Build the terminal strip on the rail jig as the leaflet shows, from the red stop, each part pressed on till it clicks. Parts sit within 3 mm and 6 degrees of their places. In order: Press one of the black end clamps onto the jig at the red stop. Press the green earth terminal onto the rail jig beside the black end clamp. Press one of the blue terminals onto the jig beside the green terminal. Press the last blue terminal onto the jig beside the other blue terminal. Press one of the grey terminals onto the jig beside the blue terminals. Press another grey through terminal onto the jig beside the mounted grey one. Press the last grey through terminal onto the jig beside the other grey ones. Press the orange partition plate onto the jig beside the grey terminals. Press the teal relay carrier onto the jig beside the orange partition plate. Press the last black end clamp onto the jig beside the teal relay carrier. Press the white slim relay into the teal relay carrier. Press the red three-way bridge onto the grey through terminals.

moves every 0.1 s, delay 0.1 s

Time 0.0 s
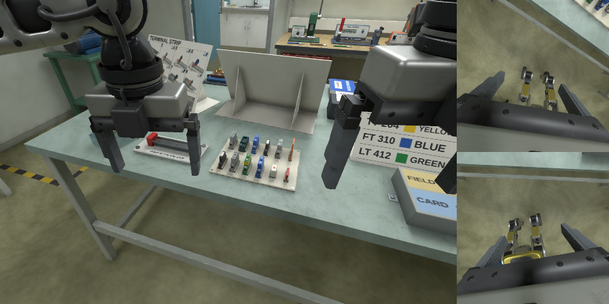C537 R542544291500600500600500494110e605522280 L473559315500600500600500494110e405514293

hold
B504500495
B513500483
B526499466
B539498451
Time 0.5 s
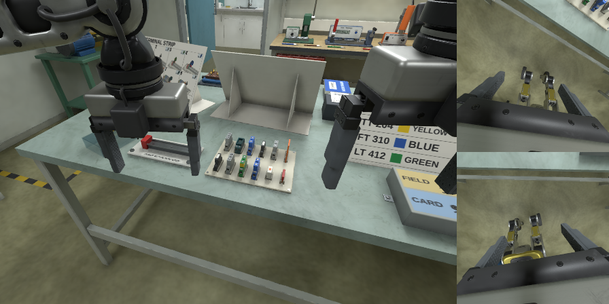C537 R542544292500600500600500494110e605522281 L473559315500600500600500494110e404514291

R502501502 L502501502 B547498440
B552497434
L501500500 B553497432
B550497436
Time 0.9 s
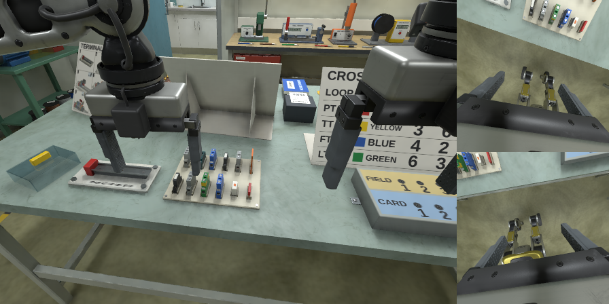C537 R542544291500600500600500494110e604522280 L473559315500600500600500494110e403514288

B543498444
B533498457
B521499472
B509499488
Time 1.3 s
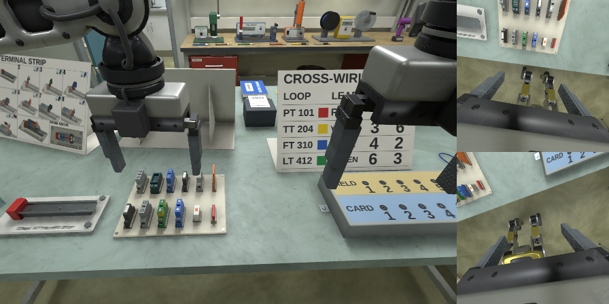C537 R542544291500600500600500494110e605522280 L473559315500600500600500494110e404514291

L498499498
R498499499
R499500500
hold
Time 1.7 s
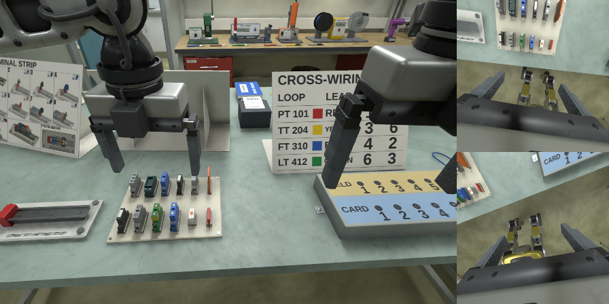C537 R542544292500600500600500494110e606522281 L473559315500600500600500494110e405514293

hold
hold
L496503502500494500500
L493507504500488500494
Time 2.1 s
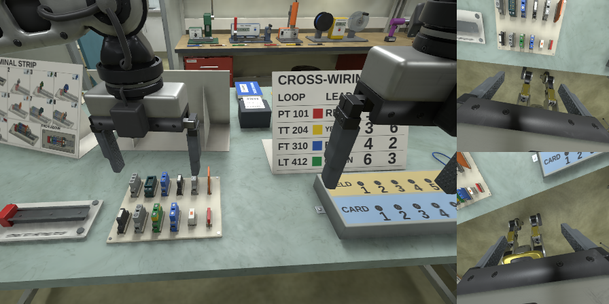C537 R542544292500600500600500494110e605522280 L472559315500600500600500495110e405514293

L490510505500484500500
L488511505500482500497
L488512506500481500500
L488512506500481500496
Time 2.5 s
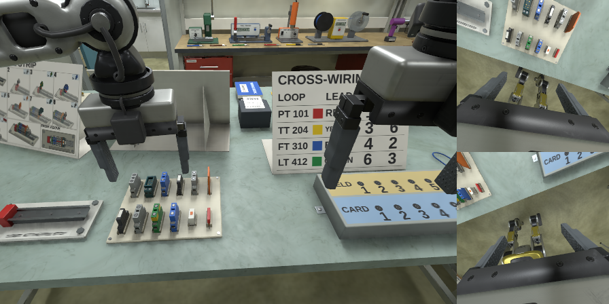C537 R542544292500600500600500494110e605522280 L468564317500600500598500520101e402516292

L488512506500481500500
L488512506500481500497
L488511506500481500500
L488511506500481500496
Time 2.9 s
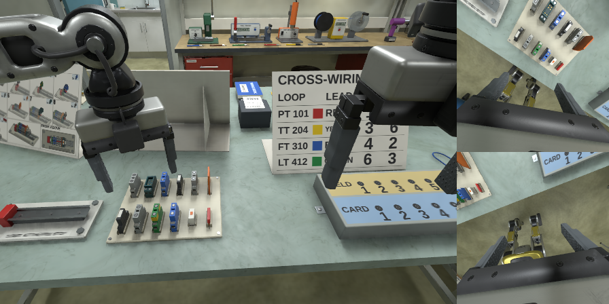C537 R542544292500600500600500494110e605522280 L463569320500600500588500547094e398519290

L488512507500480500500e494502495
L488512506500480500497
L488511506500481500500
L488512506500481500496
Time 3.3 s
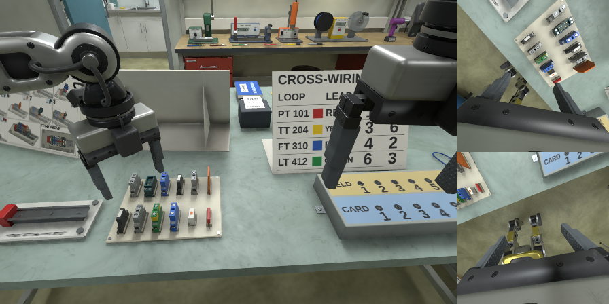C537 R542544291500600500600500494110e605522280 L458574323500600500571500571087e395520287

L488512506500481500500
L488511506500481500497
L488511506501481500500
L488512506500481500496
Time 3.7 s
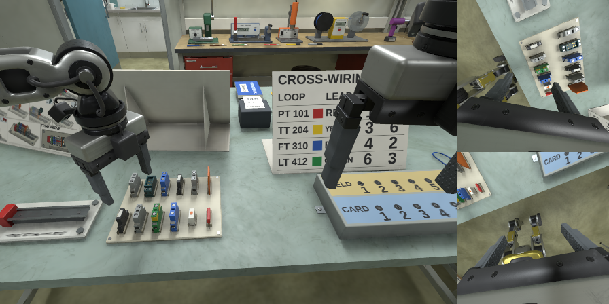C537 R542544292500600500600500494110e605522280 L452579325500600500547500588080e393522286

L488512506500481501500
L488512506500481501497
L488511506500481500500
L489510506500481500497e496501496
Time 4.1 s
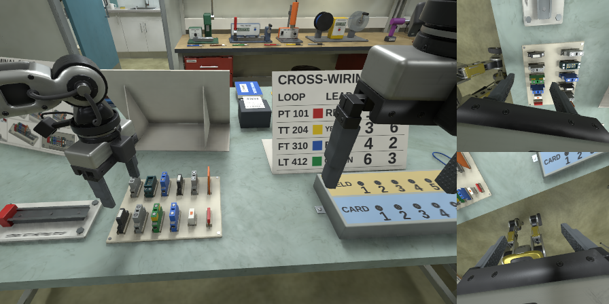C537 R542544291500600500600500494110e605522280 L447584328500600500520500598073e391525284

L491509504500483500500
L494509503501486500500
L495513503501492500500
L496515502
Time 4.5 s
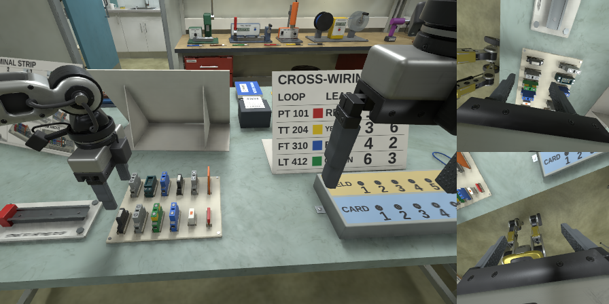C537 R542544292500600500600500494110e605522280 L444588330500600500497500600070e389526283

L497510501
L499504500
hold
hold
hold
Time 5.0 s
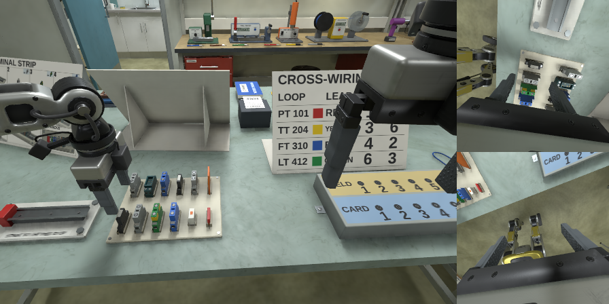C537 R542544292500600500600500494110e605522280 L443592330500600500496500600070e389528283

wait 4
L497513500500499500478
L494526500
L493533500499498500500
L495531501
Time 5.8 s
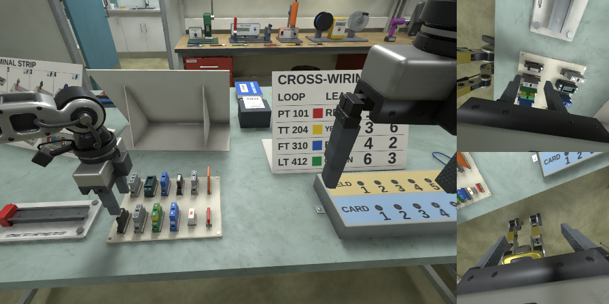C537 R542544292500600500600500494110e605522280 L441597330500600500495500600048e389530283

L498526500
L500519500
L500510500
hold
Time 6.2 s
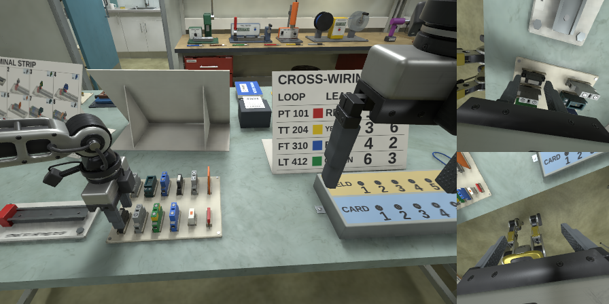C537 R542544291500600500600500494110e605522280 L440609330500600499494501600048e389534284

hold
L500500500501500500489
hold
hold
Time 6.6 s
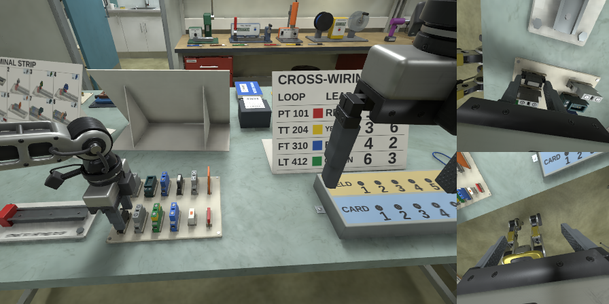C537 R542544292500600500600500494110e605522280 L440610330500600500494500600037e389535284

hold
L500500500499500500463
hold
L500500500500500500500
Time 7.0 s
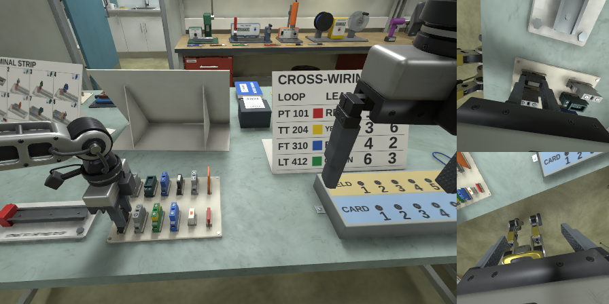C537 R542544292500600500600500494110e605522280 L440610330500600500494500600031e389535284

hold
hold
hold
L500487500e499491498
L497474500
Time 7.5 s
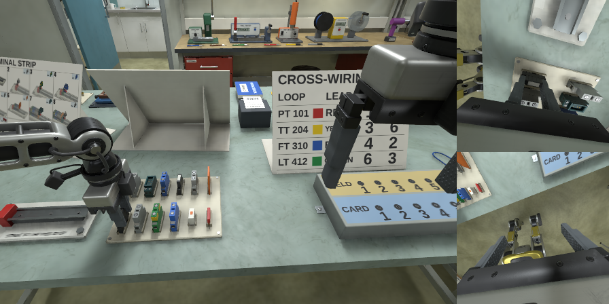C537 R542544291500600500600500494110e605522280 L440610330500600500494500600031e389535284

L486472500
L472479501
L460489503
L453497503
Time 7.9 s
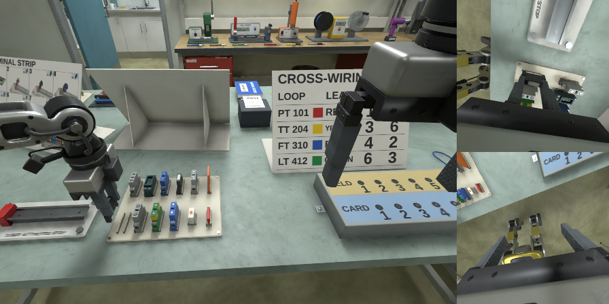C537 R542543292500600500600500494110e605521280 L434599331500600500494500600032e385530279

L450500503
L449500503
L449500503e490498481
L450500503e492500485
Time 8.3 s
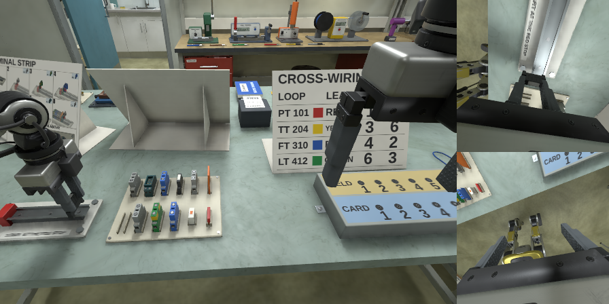C537 R542543292500600500600500494110e605521280 L416598332500600500494500600031e379531269

L454500503e495500489
L457501502e496501492
L462500502
L467502500
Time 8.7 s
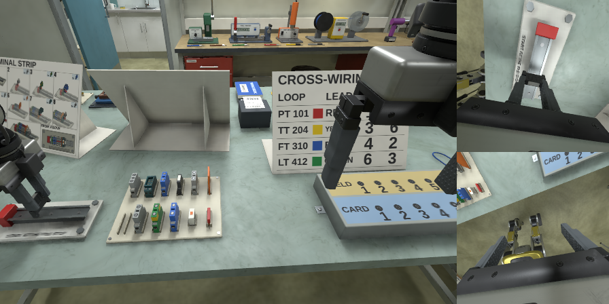C537 R542544291500600500600500494110e605522280 L393599333500600500494500600031e377532264

L475502499
L483501499
L491500500500501500500
L497500500
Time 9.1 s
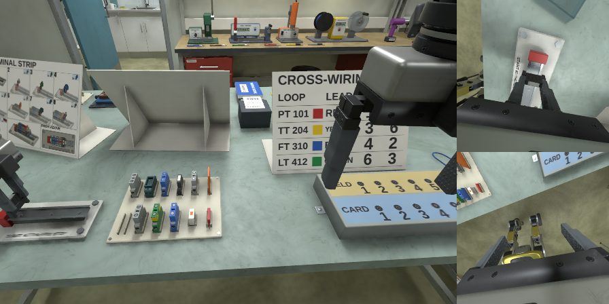C537 R542544291500600500600500494110e606522280 L381599333500600500494500600031e376533262

hold
hold
hold
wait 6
L494504500
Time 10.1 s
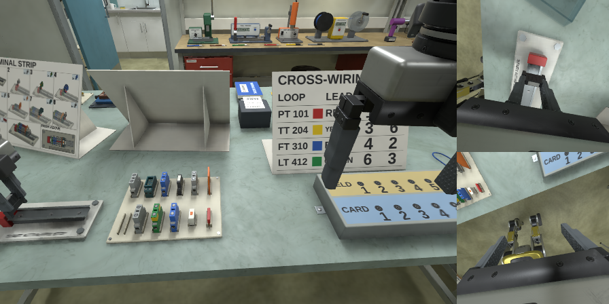C537 R542544292500600500600500494110e605522280 L381599333500600500495500600031e376533262

L488508500
L490508500
L495506500500500501500
L498507500
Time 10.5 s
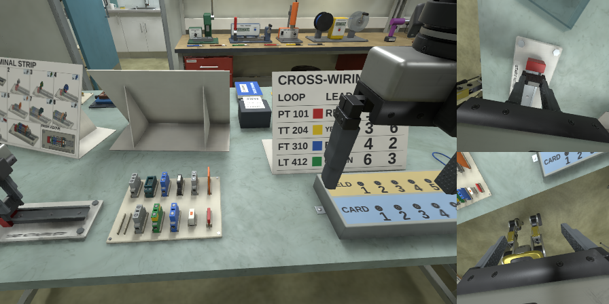C537 R542544291500600500600500494110e606522280 L377602333501600500495500600031e376533262

L499508500
L499509500
L500509500
L500507500
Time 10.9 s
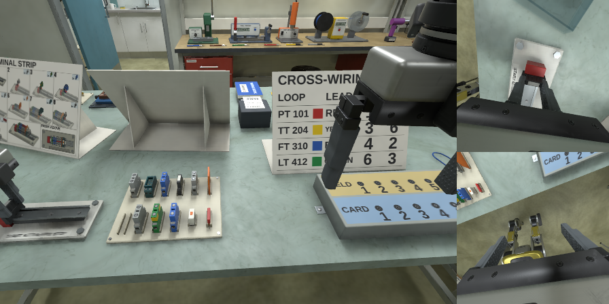C537 R542544291500600500600500494110e605522280 L377605333499600500495500600031e376534263

L500506500
L500502500500500500500
L500499500
L500498500
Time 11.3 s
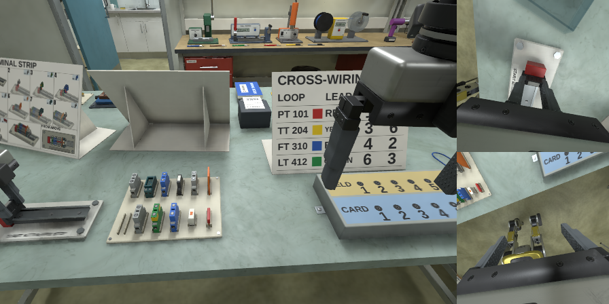C537 R542544292500600500600500494110e605522281 L376605333500600500495500600031e376534263

hold
hold
L500498500500500500515
L500498500500500500513
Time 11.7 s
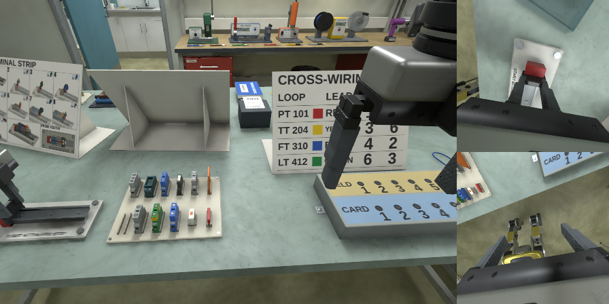C537 R542544291500600500600500494110e606522280 L376605333500600500495500600031e376534263

hold
L500500500
L502493500
L505479500
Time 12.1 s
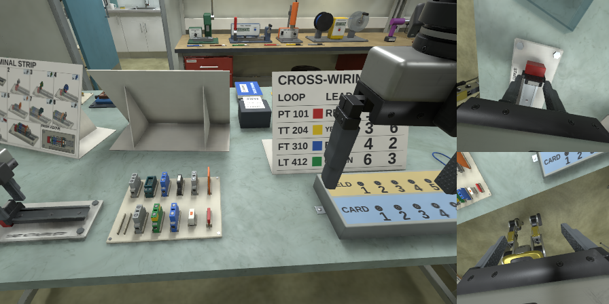C537 R542544292500600500600500494110e605522280 L376604333500600500495500600044e376534263

L516476500
L534485499500500500505
L547494499500500500503
L553499499
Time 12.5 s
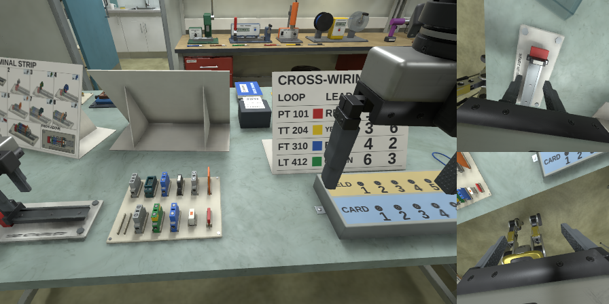C537 R542544292500600500600500494110e606522280 L387596333500600500495500600049e376533262

L554502499e507495514
L555502499
L555501500500500500503
L555502499
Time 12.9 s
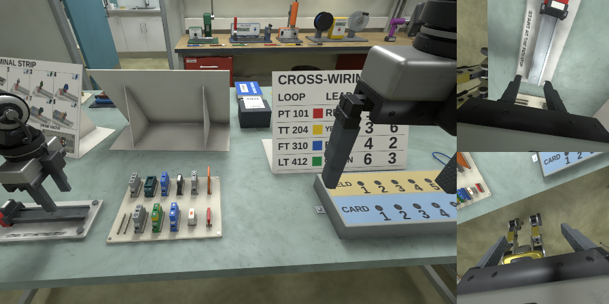C537 R542544291500600500600500494110e605522280 L410596332499600500495500600048e378531267

L555502499
L555501499
L554501499500500499503e522494528
L554501499e524495528
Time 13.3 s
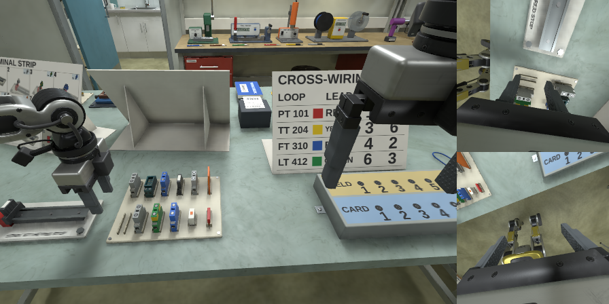C537 R542544292500600500600500494110e605522280 L434597332499600500495500600053e385530278

L552501499e527497528
L547503499
L536505499
L523508500
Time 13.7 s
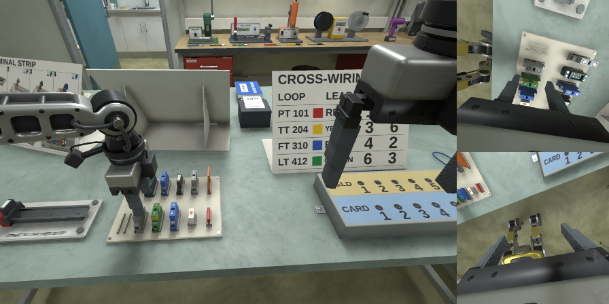C537 R542544291500600500600500494110e605522280 L456598331499600500495500600053e396528290

L511509500500500500504
L504505500
hold
L500500500500500499497
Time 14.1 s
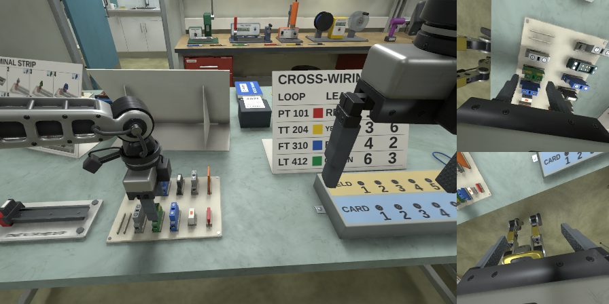C537 R542544291500600500600500494110e605522280 L460601331499600500495500600057e401530294

hold
L500500500500500500500
L500500500
hold
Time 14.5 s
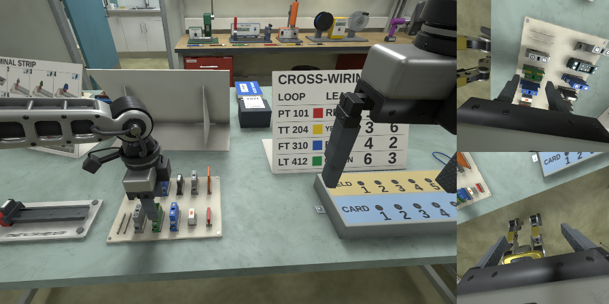C537 R542544291500600500600500494110e605522280 L460601331500600500494500600054e401530294

hold
L500508500
L500516500
L500517500
L500513500
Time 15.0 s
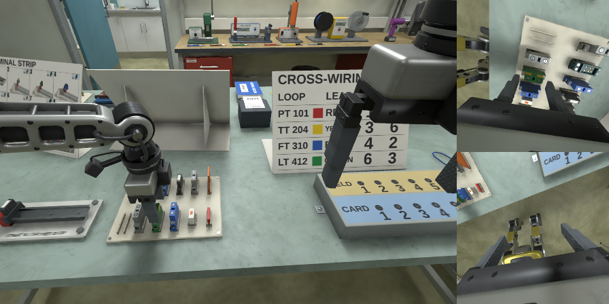C537 R542544292500600500600500494110e605522280 L460604331500600500494500600054e401531294

L500507500
hold
L500500500
L500500500500500500489
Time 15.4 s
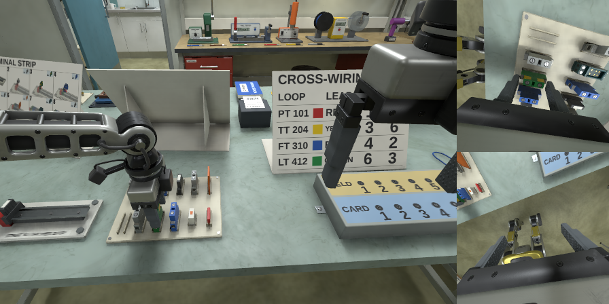C537 R542544291500600500600500494110e605522280 L460607331500600500494500600054e401533294

hold
hold
hold
L500500500500500500460
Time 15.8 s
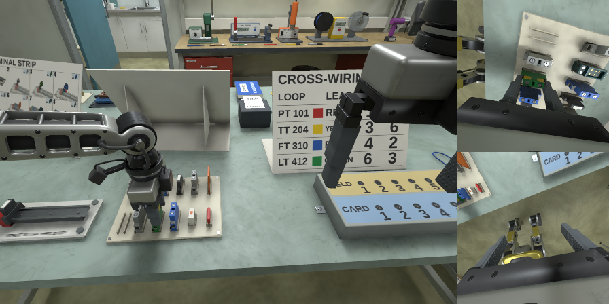C537 R542544292500600500600500494110e605522280 L460608331500600500494500600043e401533294

L500500500500500500460
L500500500500500500490
L500500500500500500490
L500500500500500500490
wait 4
L500485500
L500471500
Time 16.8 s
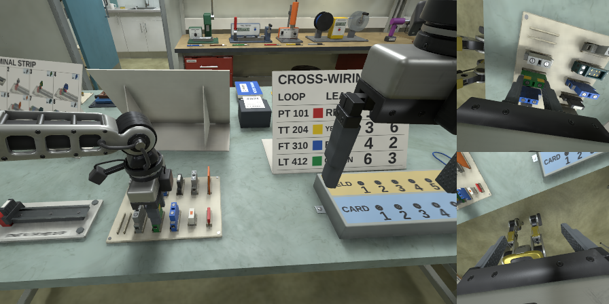C537 R542544292500600500600500494110e605522280 L460608331500600500494500600037e401533294

L498461500
L492462500
L476475501
L459492501
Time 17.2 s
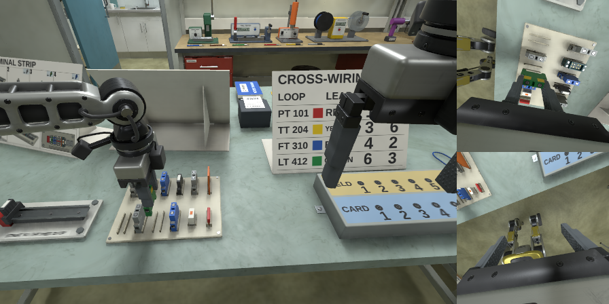C537 R542544292500600500600500494110e605522280 L457591331500600500495500600037e399527292

L449502501e473500474
L447505501
L447506502
L447507502
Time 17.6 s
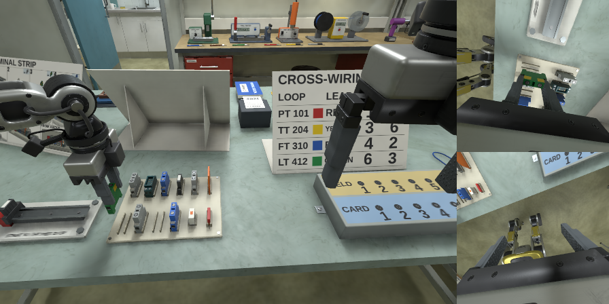C537 R542544292500600500600500494110e605522280 L436592332500600500494500600037e388527282

L447507502
L447506502
L447506502
L447507501
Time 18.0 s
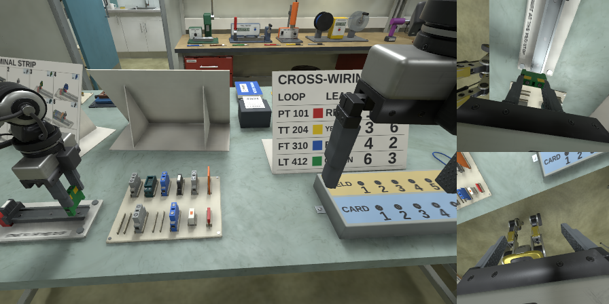C537 R542544291500600500600500494110e605522280 L413595333500600500494500600037e380530271

L449506501
L453505501e495500489
L459505501
L465504500
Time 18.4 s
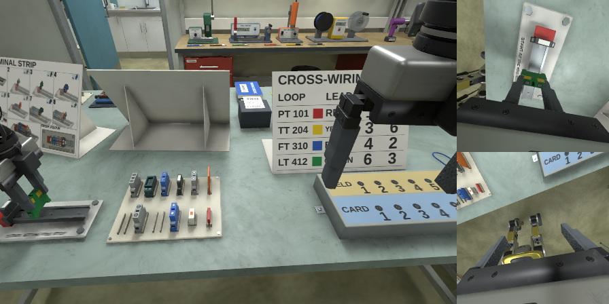C537 R542544292500600500600500494110e605522280 L392598334500600500494500600037e377532264

L473504499
L481502499
L490501500
hold
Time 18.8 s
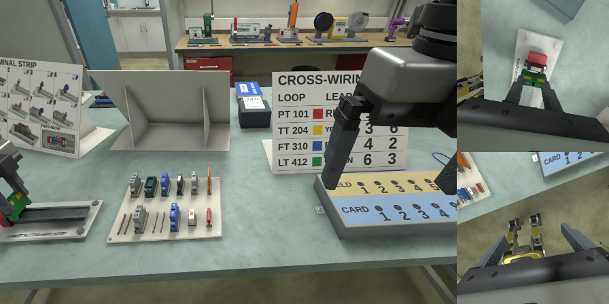C537 R542544291500600500600500494110e606522280 L381599333500600500494500600037e376533262

hold
hold
hold
L498502500
L496505500
